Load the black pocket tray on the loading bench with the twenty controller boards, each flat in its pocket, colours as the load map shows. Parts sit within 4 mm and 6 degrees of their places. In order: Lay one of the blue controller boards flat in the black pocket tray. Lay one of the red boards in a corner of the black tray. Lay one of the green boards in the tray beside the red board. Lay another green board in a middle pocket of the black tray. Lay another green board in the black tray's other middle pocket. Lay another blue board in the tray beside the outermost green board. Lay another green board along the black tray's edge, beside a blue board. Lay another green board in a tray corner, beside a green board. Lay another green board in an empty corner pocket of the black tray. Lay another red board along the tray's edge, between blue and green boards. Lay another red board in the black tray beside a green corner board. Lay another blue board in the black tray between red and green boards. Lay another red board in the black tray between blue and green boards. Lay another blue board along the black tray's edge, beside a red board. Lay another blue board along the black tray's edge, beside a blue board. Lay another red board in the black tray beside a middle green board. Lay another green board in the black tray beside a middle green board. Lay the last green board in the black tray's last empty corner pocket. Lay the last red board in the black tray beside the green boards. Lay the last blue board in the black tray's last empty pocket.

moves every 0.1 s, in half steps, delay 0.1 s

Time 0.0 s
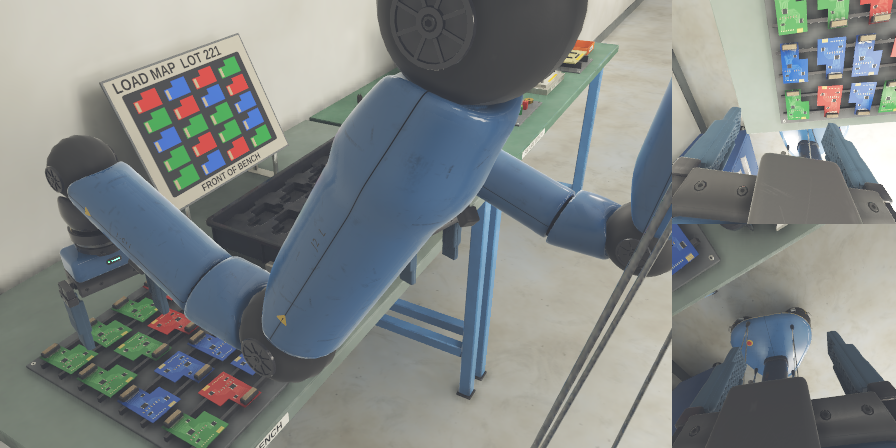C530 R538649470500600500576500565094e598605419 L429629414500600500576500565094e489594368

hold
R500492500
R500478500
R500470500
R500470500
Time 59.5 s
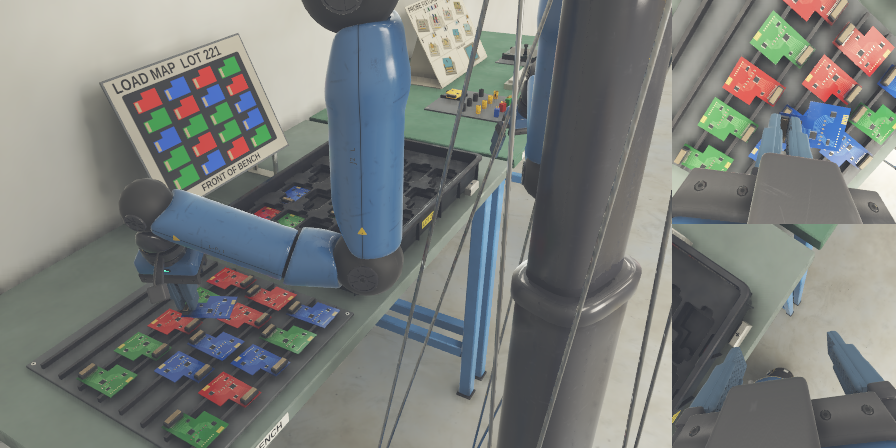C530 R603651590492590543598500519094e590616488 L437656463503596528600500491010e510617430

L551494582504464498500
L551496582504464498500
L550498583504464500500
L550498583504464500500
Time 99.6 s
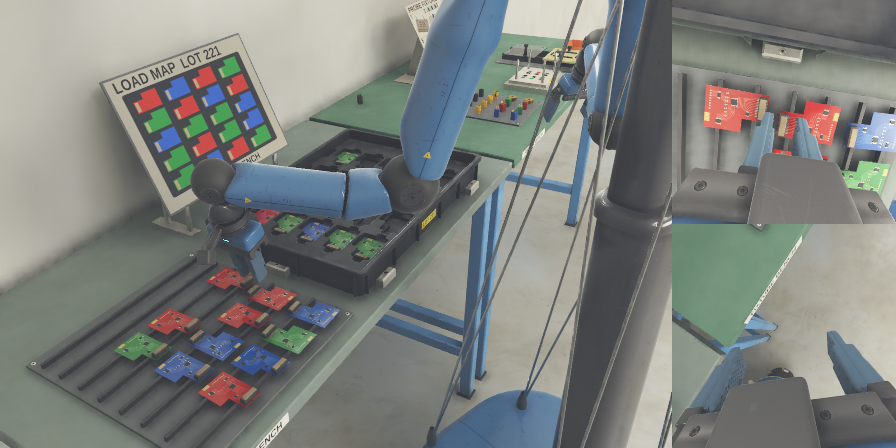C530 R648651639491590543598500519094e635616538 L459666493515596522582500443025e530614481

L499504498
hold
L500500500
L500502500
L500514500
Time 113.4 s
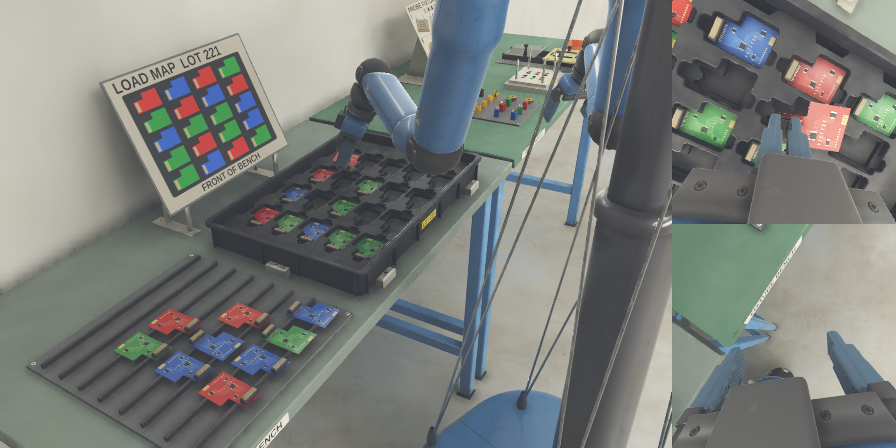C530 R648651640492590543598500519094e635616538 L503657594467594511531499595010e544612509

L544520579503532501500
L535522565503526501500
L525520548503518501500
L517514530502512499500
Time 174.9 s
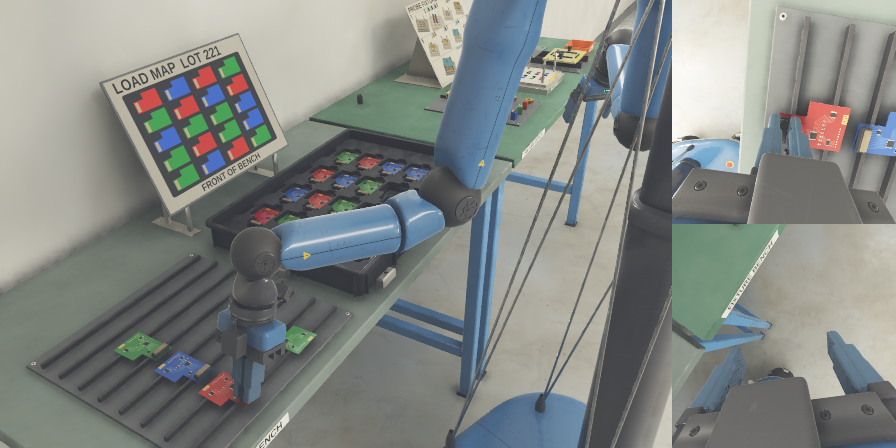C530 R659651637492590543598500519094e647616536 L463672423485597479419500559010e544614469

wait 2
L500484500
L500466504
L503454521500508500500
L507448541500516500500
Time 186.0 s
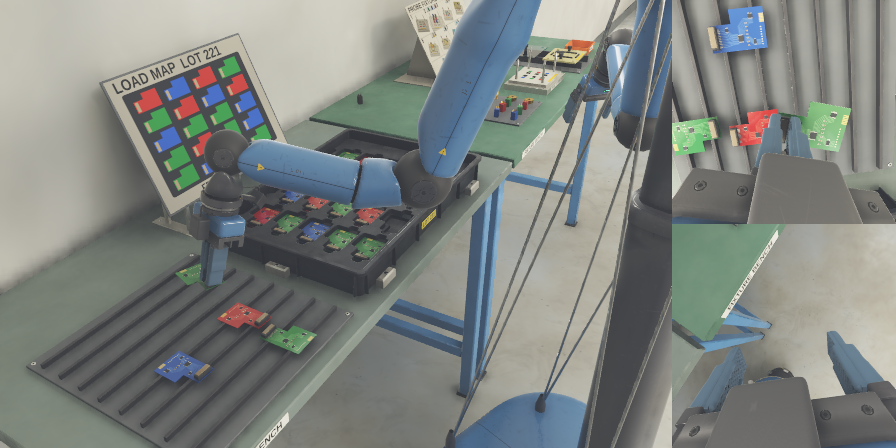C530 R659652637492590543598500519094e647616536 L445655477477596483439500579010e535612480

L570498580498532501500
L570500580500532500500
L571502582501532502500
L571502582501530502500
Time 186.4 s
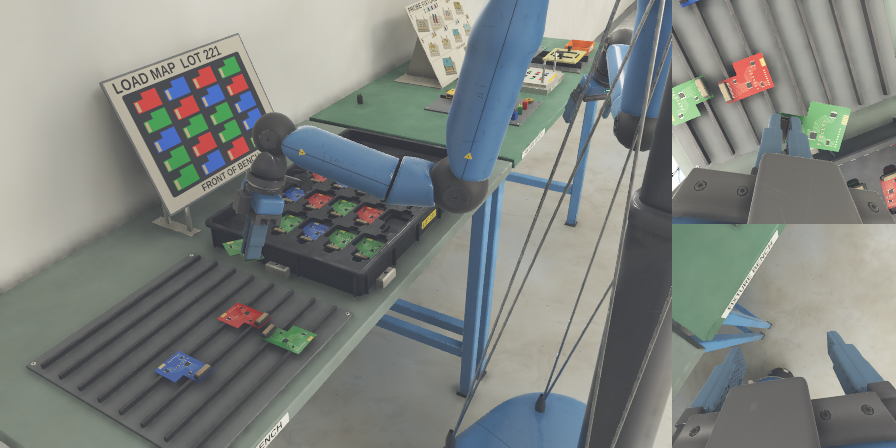C530 R659652637492590543598500519094e647616536 L460654495472595488460500592010e550615482

L571502582500530500500
L571502582500532500500
L570502580501532502500
L570500580501532502500
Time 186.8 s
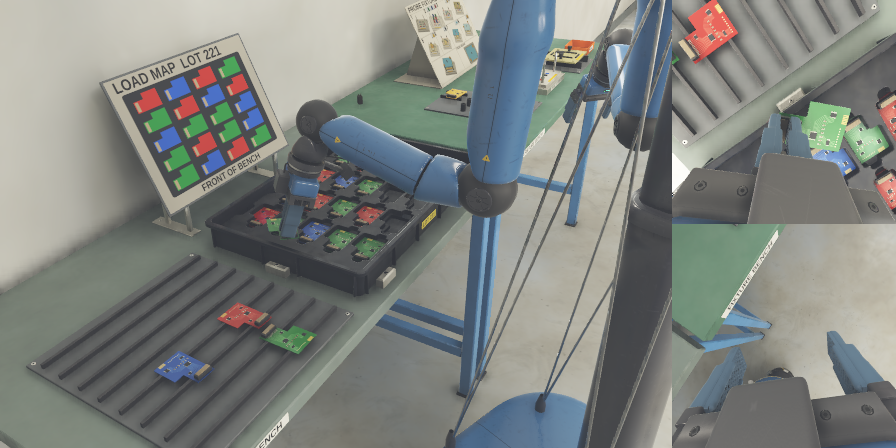C530 R659651637492590543598500519094e647616536 L476654513469595495483500598010e561617480

L571500582501532502500
L572502584503532501500
L573502582503530501500
L573502582503530501500
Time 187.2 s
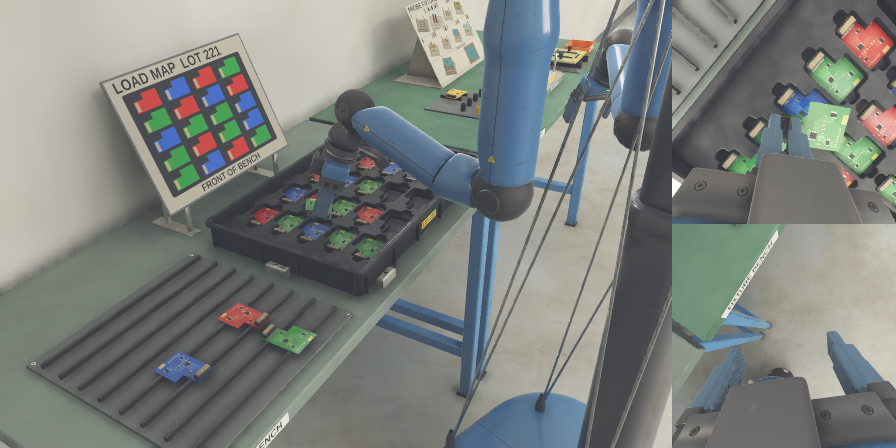C530 R659651637492590543598500519094e647616536 L491654531467594503506500600010e567617476

L572504584502532499500
L572506584500532500500
L573510582501532502500
L573516582503532501500
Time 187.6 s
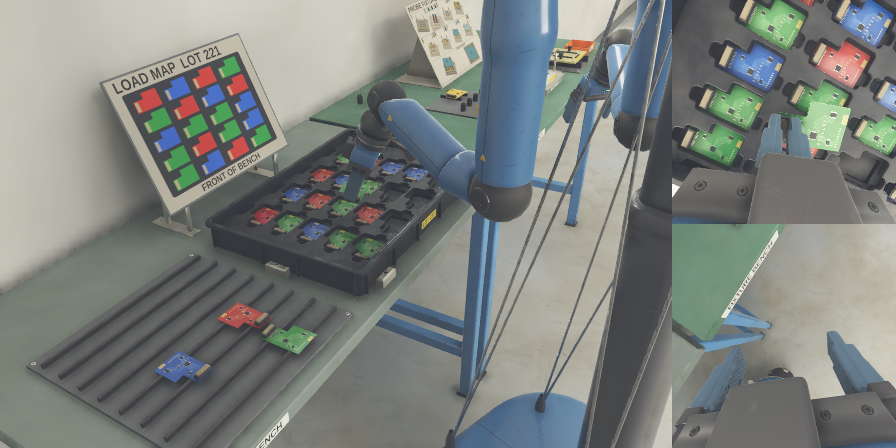C530 R659651637492590543598500519094e647616536 L507655550467594510529500596010e566617475

L570520580503530501500
L561526569502526499500
L551528556502522499500
L537524540502516499500
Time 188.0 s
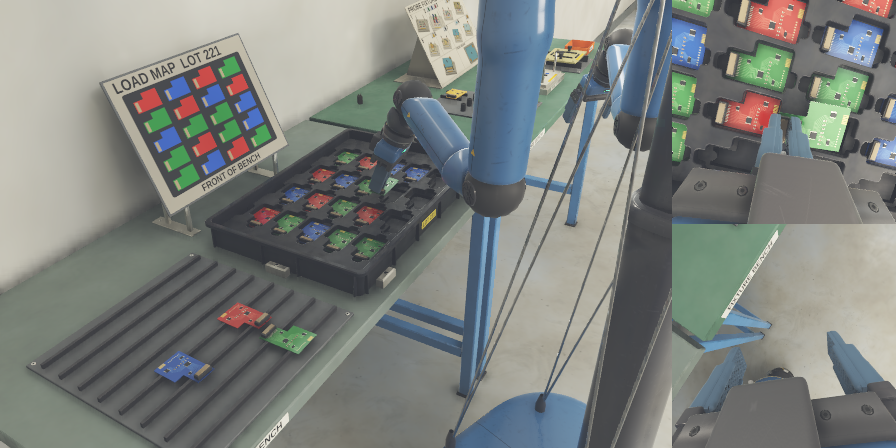C530 R659652637492590543598500519094e647616536 L521660565469593518549499587010e564617479

L522518525502510499500
L510510513
hold
hold
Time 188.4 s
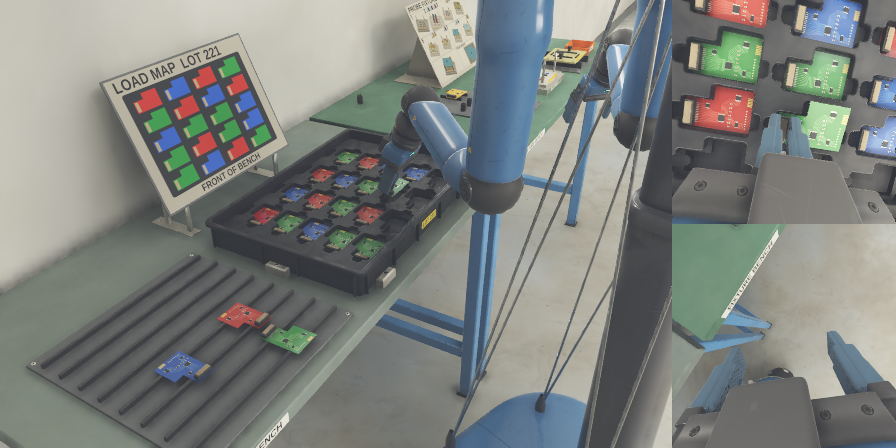C530 R659652637492590543598500519094e647616536 L526663570470593521554499584010e563617481

hold
L499510498
L499518498
L501516497
L501508497
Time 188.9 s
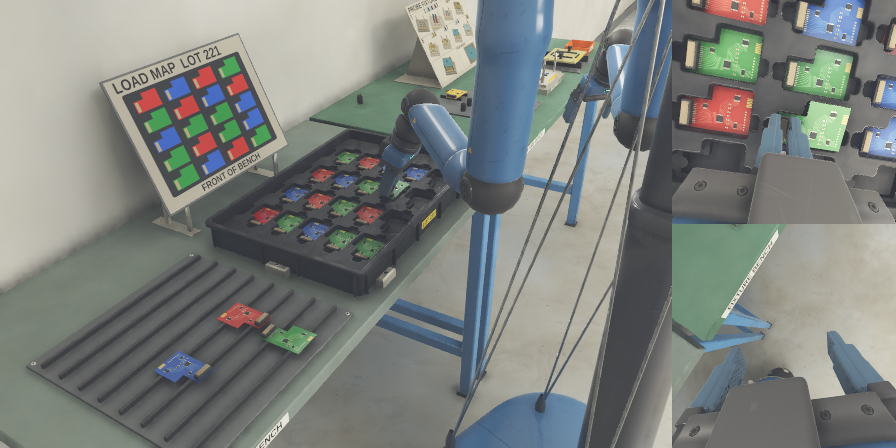C530 R659652637492590543598500519094e647616536 L526665570470593521554499584010e563617481

L504506498
L504506498499500498500
L502510499492500491500
L498514501486500482510
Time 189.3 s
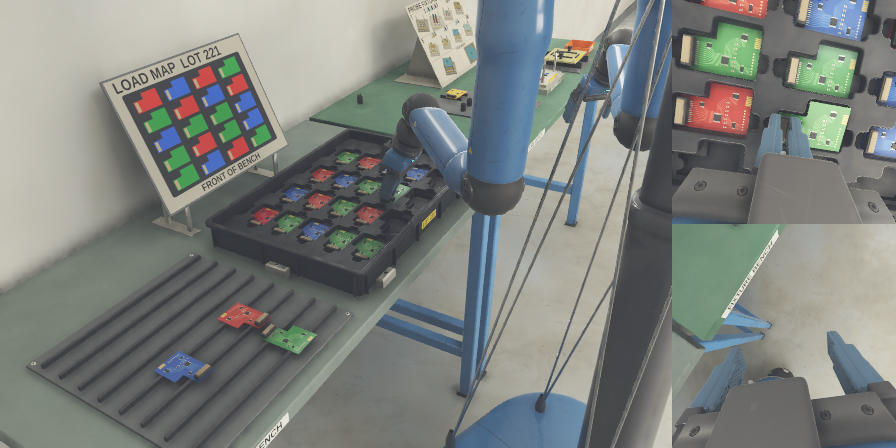C530 R659651637492590543598500519094e647616536 L526667570471593520554499584010e564617481

L498510501488500488507
L498504501
L500500500
hold
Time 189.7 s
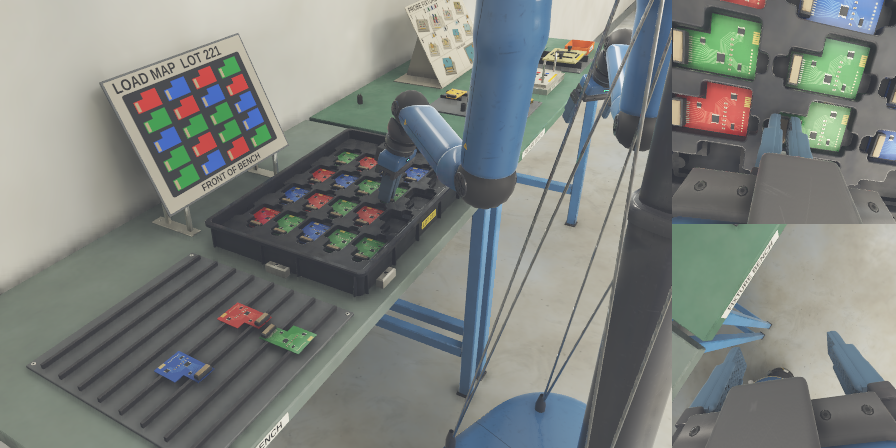C530 R659652637492590543598500519094e647616536 L526669570479597513554500584012e562616486

hold
hold
hold
L500484500
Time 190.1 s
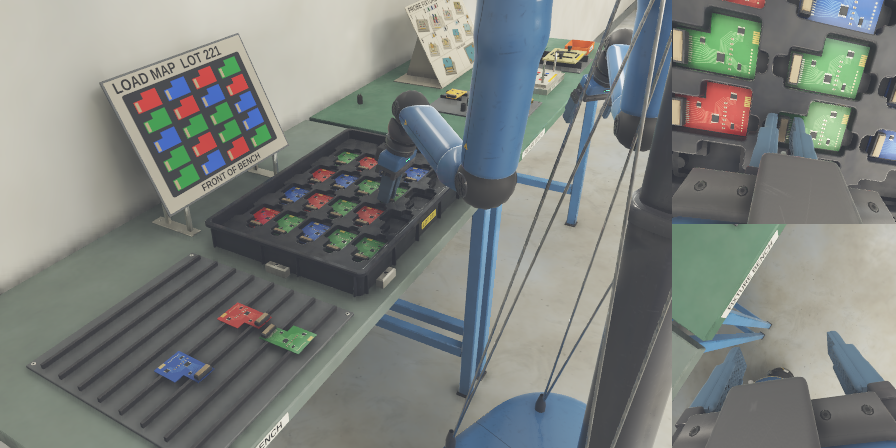C530 R659651637491590543598500519094e647616536 L526669570478597513554501584017e562616486

L497468497500502500508
L487460480500510500500
L476460456500518500500
L465466435500526500500
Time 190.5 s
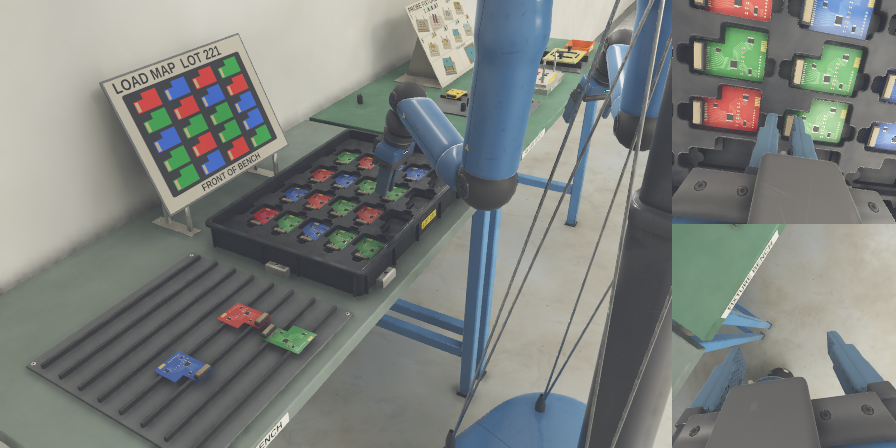C530 R659652637491590543598500519094e647616536 L524662567479597515558500581017e562616484

L455474423500534500500
L453482418500536500500
L453488418500534500500
L454494420500534500500
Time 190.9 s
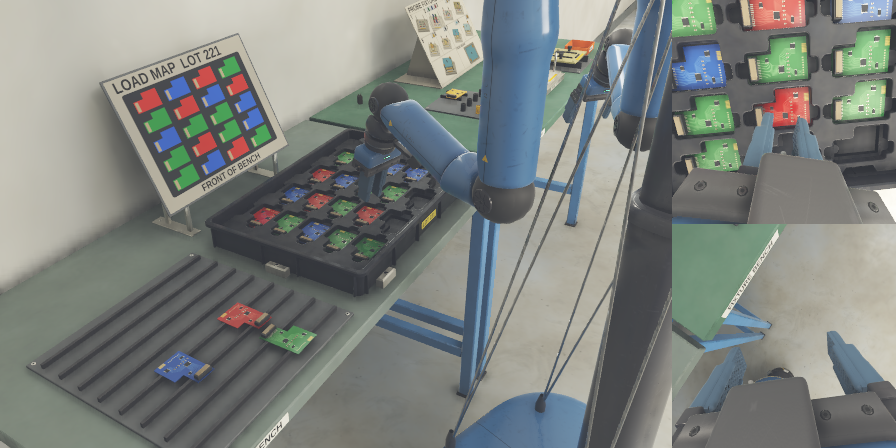C530 R659651637491590543598500519094e647616536 L514657550484597520577500564025e567616474

L454496420498536501500
L455498417498536501500
L454500415498536501500
L454500415499534503500
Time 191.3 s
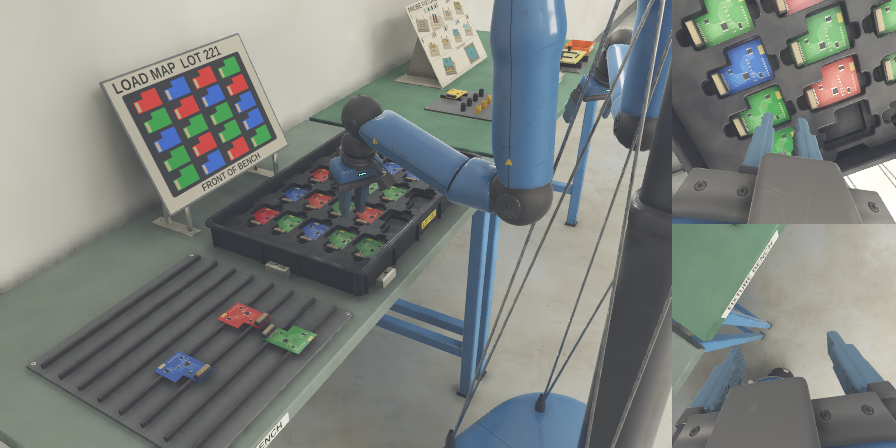C530 R659652637491590543598500519094e647616536 L504656531490597524591499541025e573616471

L452500416500534500500
L452502416500536500500
L452502416498536501500
L454500415498534501500
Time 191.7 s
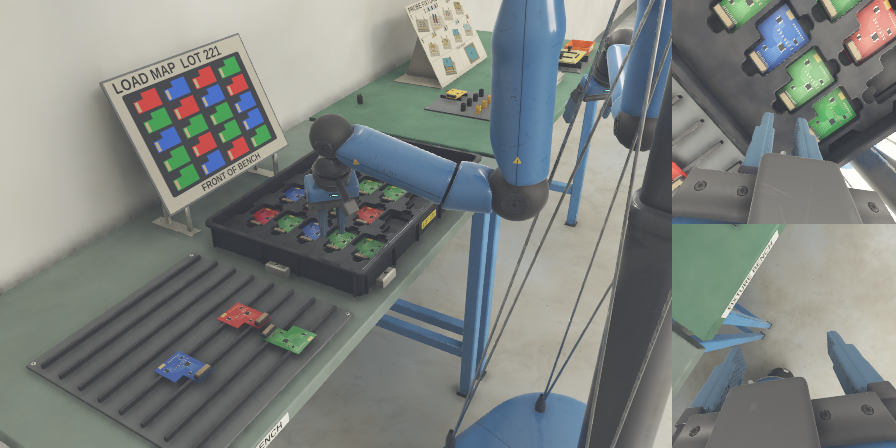C530 R659651637491590543598500519094e647616536 L494656513496596526599500514025e572616475

L454500415498534501500
L453502414498536501500
L453502414498536501500
L453502414498536501500
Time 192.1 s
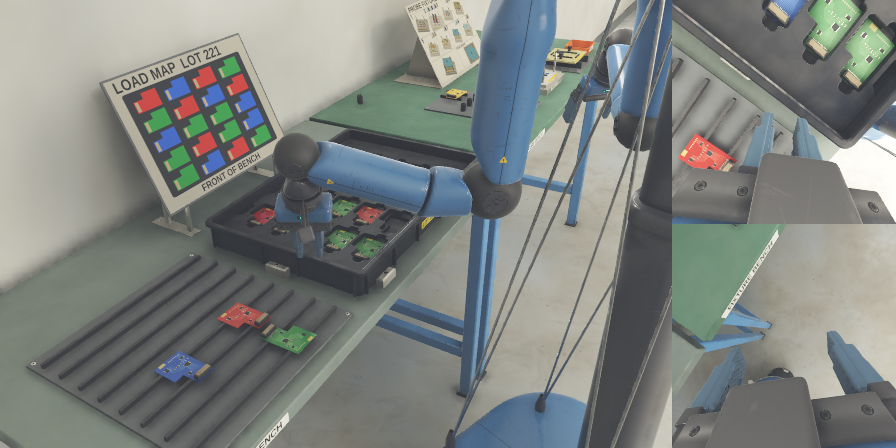C530 R659652637491590543598500519094e647616536 L485656494503596527599500487025e562617478

L453506414498536501500
L451518414497534499500
L455528417497534499500
L462534429498530501500
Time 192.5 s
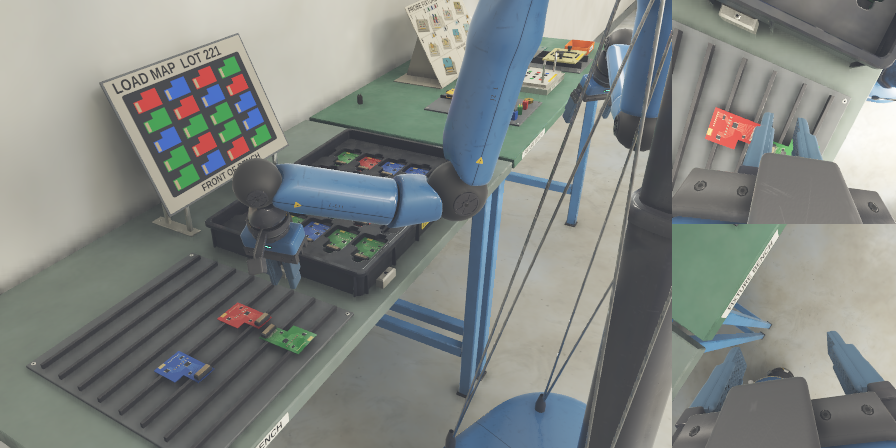C530 R659651637491590543598500519094e647616536 L475659475510596525592500461025e548615475

L469538444498522501500
L479534463497514499500
L488524477498508501500
L493512490498504501500
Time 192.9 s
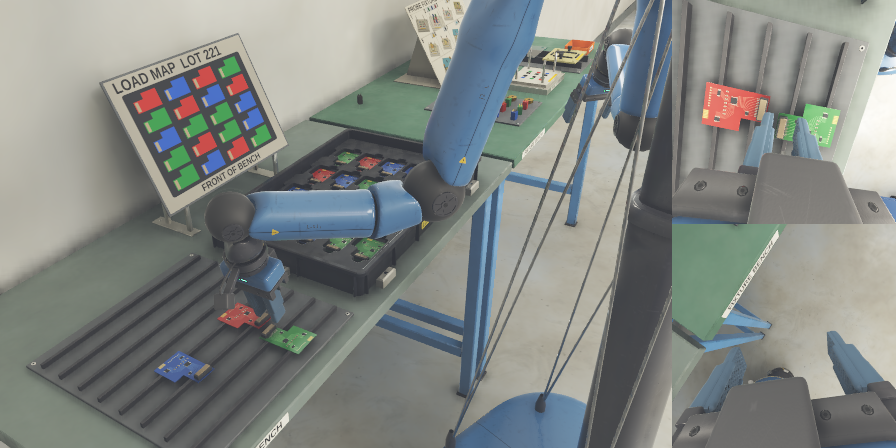C530 R659651637491590543598500519094e647616536 L469667464514596523585500448025e538613471

L499504498
hold
hold
L498512501
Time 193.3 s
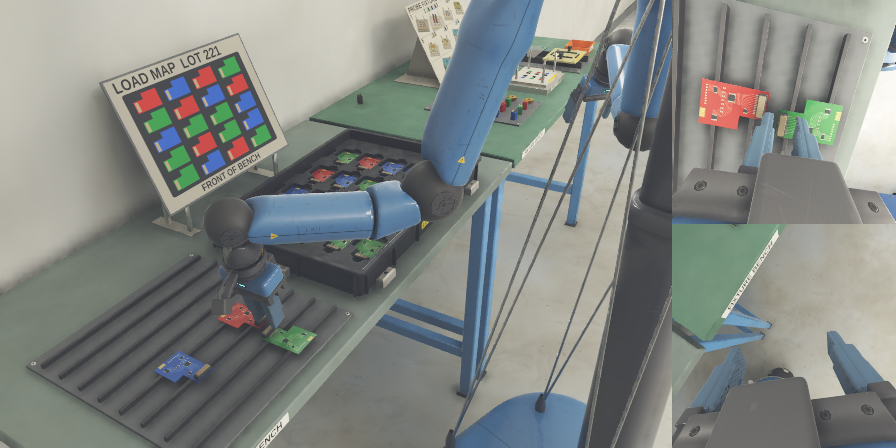C530 R659652637491590543598500519094e647616536 L469668463514597522585500447025e537612471

L498526501
L499522498
L499514498
L500506500
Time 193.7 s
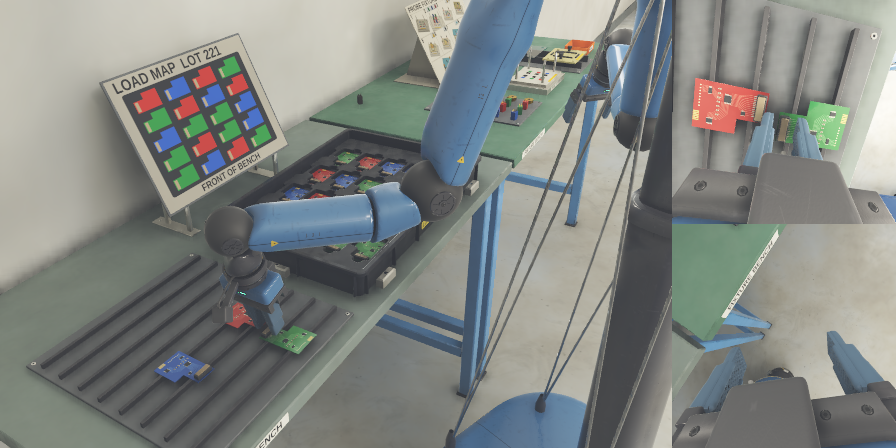C530 R659651637492590543598500519094e647616536 L468672463514597522585500447025e537612471

hold
L502498499500500500475
hold
L500500500
hold
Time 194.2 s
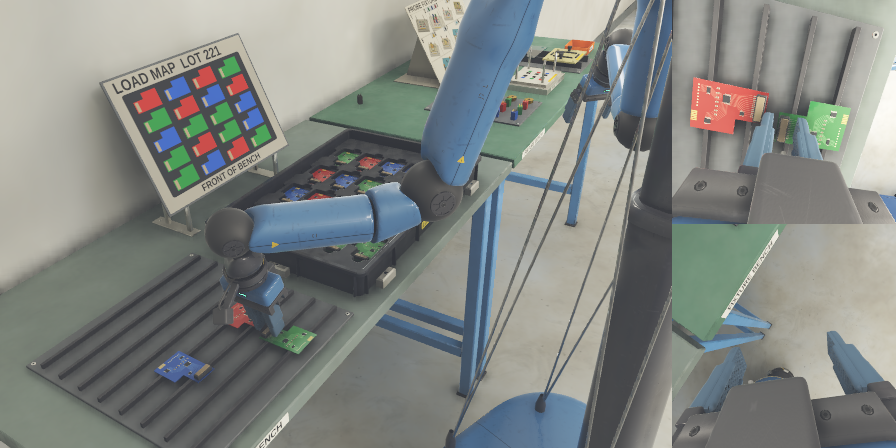C530 R659651637491590543598500519094e647616536 L468672463514597522585500447025e537612471

hold
hold
hold
hold
L500484500
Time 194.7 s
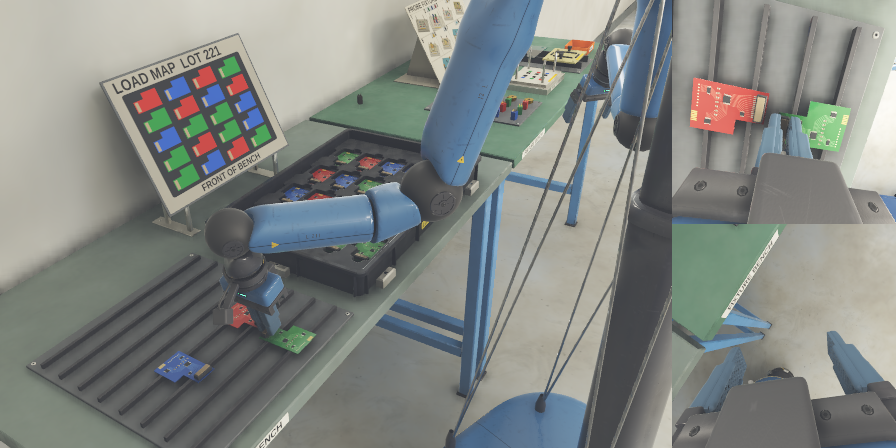C530 R659651637492590543598500519094e647616536 L468673463514597522585500447010e537612471

L501466502
L508450514500496500500
L518440531501490502500
L534444553502480504500
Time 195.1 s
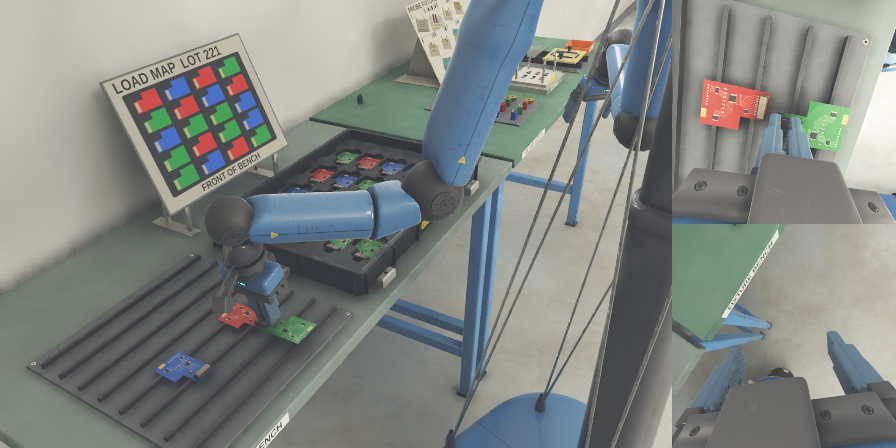C530 R659651637492590543598500519094e647616536 L469666464513597522585500448010e538613471

L547454571502472505500
L555468585503468503500
L556482589505468498500
L557492591506470493500
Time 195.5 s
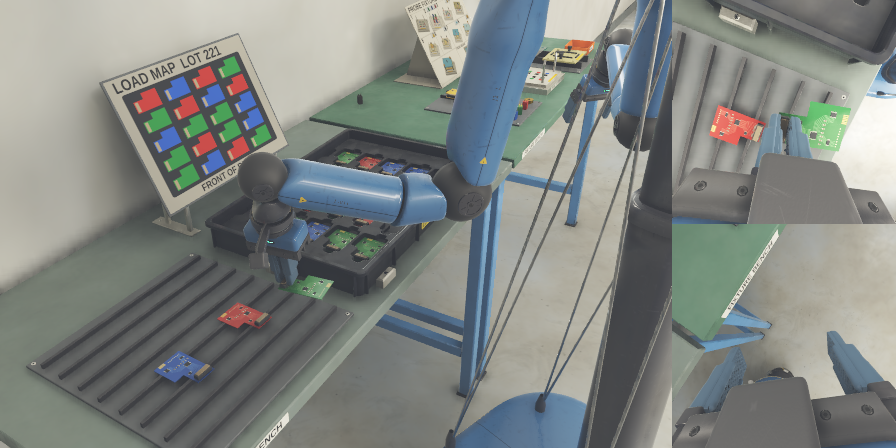C530 R659651637492590543598500519094e647616536 L478656479505597524594504465010e552616476

L557498591505470491500
L557500591504470494500
L559500590504470498500
L558500588504470498500
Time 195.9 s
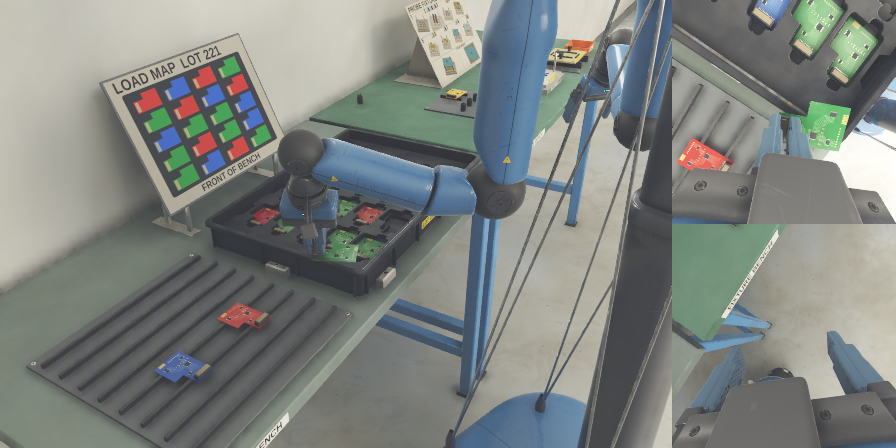C530 R659651637492590543598500519094e647616536 L490654499504596528599500488010e566617478

L560500587504468498500
L560500587504468500500
L562500586504470500500
L562502586504470500500
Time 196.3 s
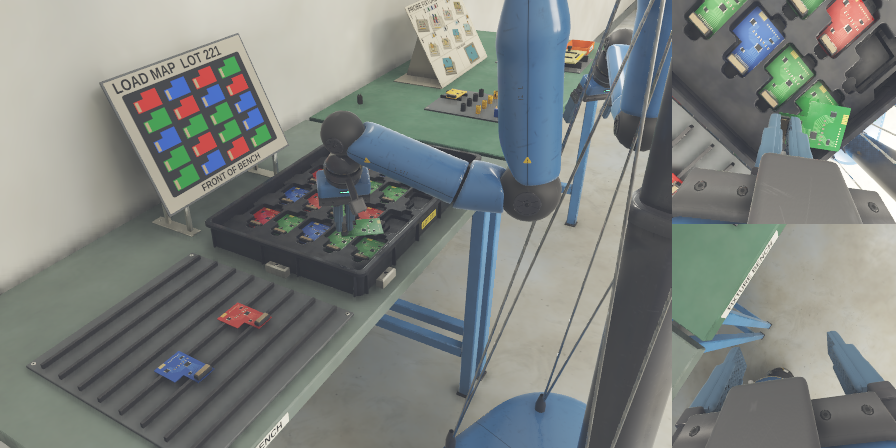C530 R660652637492590543598500519094e647616536 L503654518497596529599500511010e578615473

L562502586504470500500
L563500584504470500500
L565500583504470498500
L565500583504470498500
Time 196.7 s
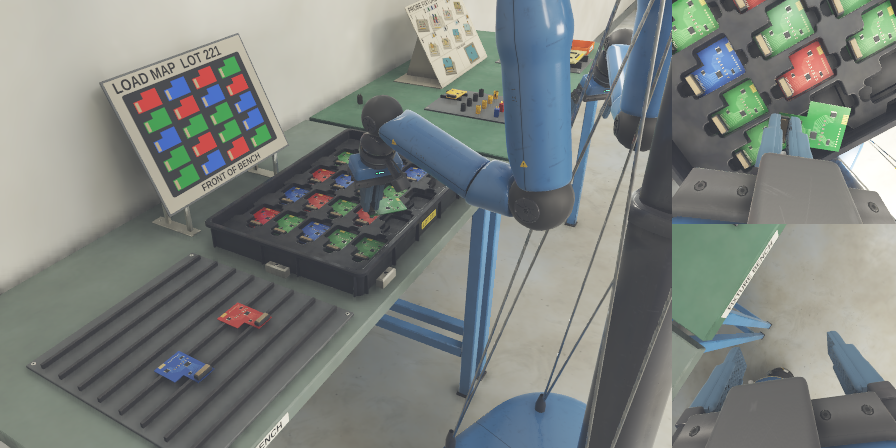C530 R659651637492590543598500519094e647616536 L517654537489595529594501534010e578614464

L565500583504470500500
L565500583504470500500
L567500582504468500500
L567500582502468499500
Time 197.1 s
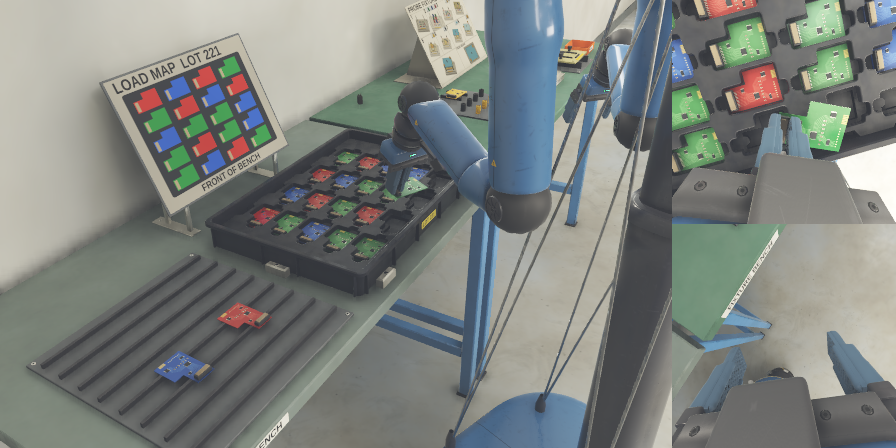C530 R659651637492590543598500519094e647616536 L531654555482594528584500555010e569616465

L567500582502470499500
L567504582503470501500
L565512578503470501500
L554524564502474499500
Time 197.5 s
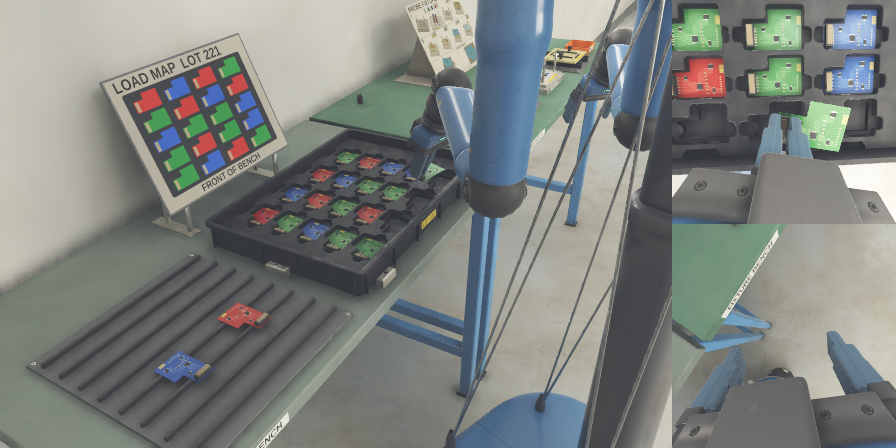C530 R659651637492590543598500519094e647616536 L545655573474594524568500573010e564617481

L541534548502480499500
L526534530502488499500
L515526515502494499500
L507514506
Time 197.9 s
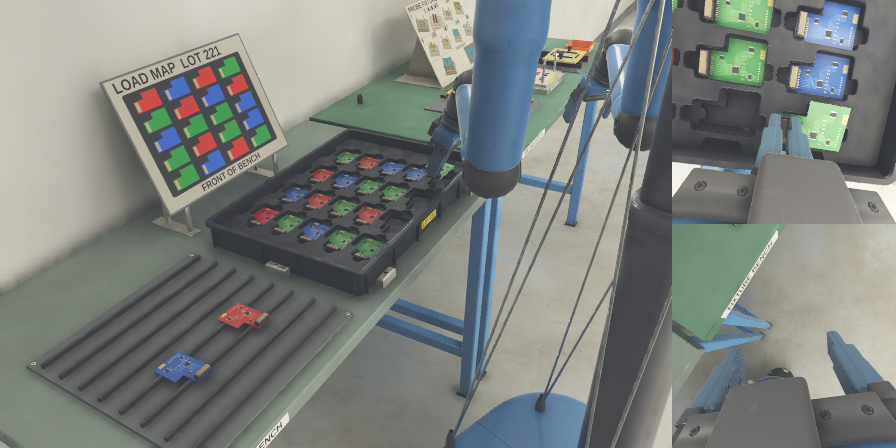C530 R660652637492590543598500519094e647616536 L555661585470593521555499583010e566615493

L501504502500498500500
hold
L500498500500500500500
L499500498
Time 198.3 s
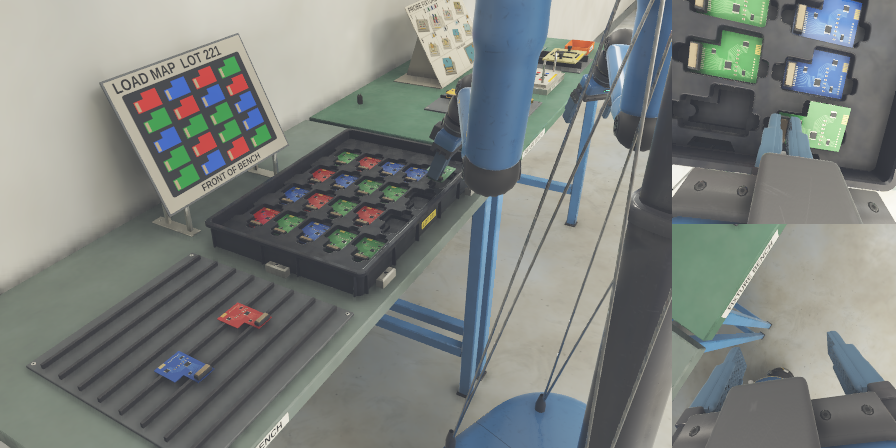C530 R659651637492590543598500519094e647616536 L556663586470593520554499584010e566615494

L499508498
L499516498
L501514497501500502500
L501508497
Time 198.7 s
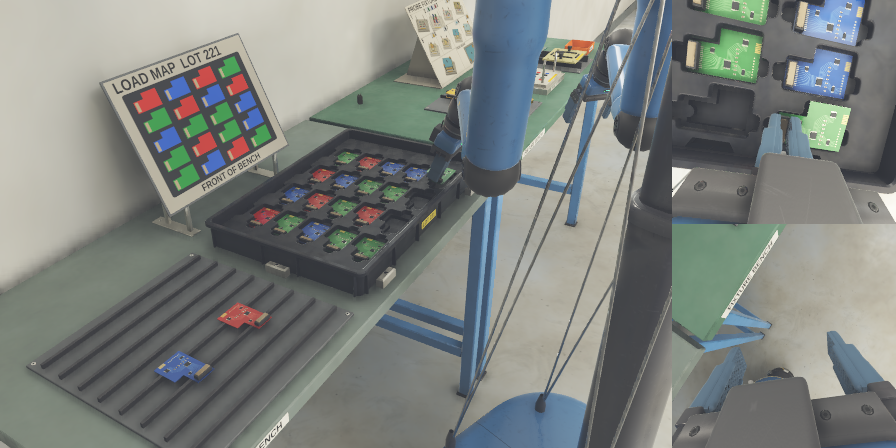C530 R659652637492590543598500519094e647616536 L556665585470593520554499584010e566615494

L504506498
L504508498499500498500
L502512499492500491500
L498514501486500482510
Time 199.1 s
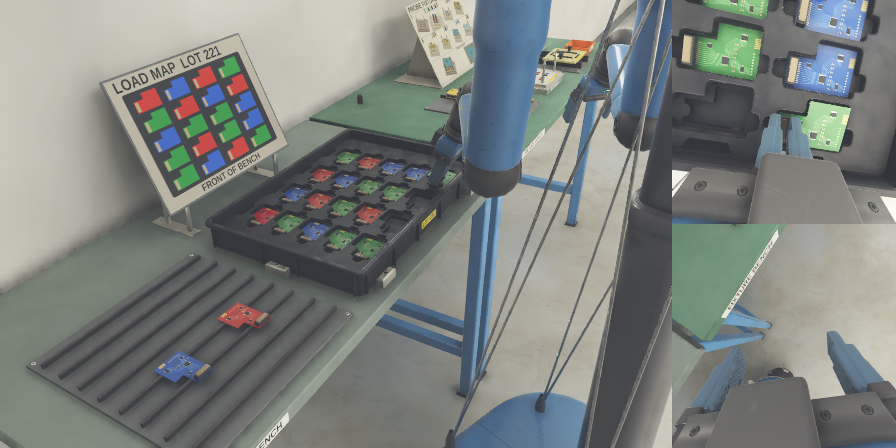C530 R659651637491590543598500519094e647616536 L556667585470593521554499584010e566615493

L498508501490500487507
hold
L500498500
hold
